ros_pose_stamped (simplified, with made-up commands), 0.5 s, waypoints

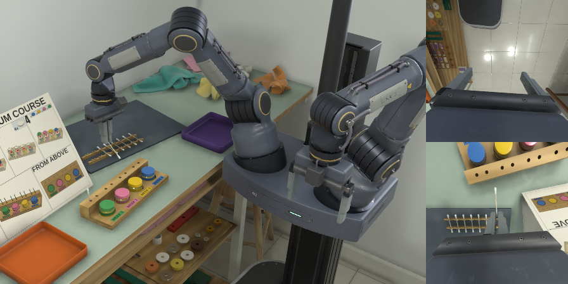R 342 -517 112, 5 8 -100, 100 -1 5, 4. L 396 203 264, 0 0 -100, 0 100 0, 110. Base. Camera 1292 570 977, -69 -50 -52, -61 79 5
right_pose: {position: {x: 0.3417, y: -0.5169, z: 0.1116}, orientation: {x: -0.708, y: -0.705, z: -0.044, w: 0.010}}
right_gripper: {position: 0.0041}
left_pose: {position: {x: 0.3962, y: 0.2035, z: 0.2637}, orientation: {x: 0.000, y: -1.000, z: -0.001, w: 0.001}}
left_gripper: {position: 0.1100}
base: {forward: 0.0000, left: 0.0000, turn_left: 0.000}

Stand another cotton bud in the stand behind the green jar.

right_pose: {position: {x: 0.4323, y: -0.4412, z: 0.1394}, orientation: {x: -0.658, y: -0.714, z: 0.145, w: -0.192}}
right_gripper: {position: 0.0000}
left_pose: {position: {x: 0.3962, y: 0.2043, z: 0.2636}, orientation: {x: 0.000, y: -1.000, z: 0.000, w: 0.001}}
